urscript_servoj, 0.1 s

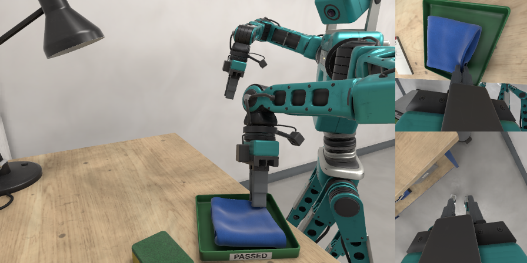R joints 108 24 -96 114 94 -79 71, 392 -20 153, 19 9 -98, 31 -95 -2, 34. L joints 90 102 -106 138 63 -96 59, 231 449 35, -8 37 -92, 36 -86 -38, 6. Torso joints 225. Camera 201 941 354, 29 -90 -33, -95 -31 0
servoj([1.8869, 0.4180, -1.6817, 1.9833, 1.6477, -1.3819, 1.2462]) # right
rq_move(164) # right
servoj([1.5706, 1.7866, -1.8556, 2.4022, 1.0977, -1.6759, 1.0279]) # left
rq_move(238) # left
set_torso([0.225])

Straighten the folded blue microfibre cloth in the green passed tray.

servoj([1.8898, 0.4179, -1.6788, 1.9818, 1.6519, -1.3848, 1.2449]) # right
servoj([1.6272, 1.8273, -1.8324, 2.4146, 1.1332, -1.7284, 0.9767]) # left
rq_move(243) # left
set_torso([0.223])
